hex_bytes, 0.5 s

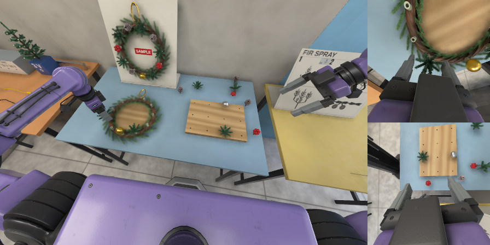R 381 338 293, -57 82 1, 2 0 100, 94. L -388 494 348, 0 100 0, 67 -1 -74, 71. Base. Camera 573, 0 86 52, 100 0 0

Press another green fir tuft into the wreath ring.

8008008008008008000007F8805875800800800537800800800
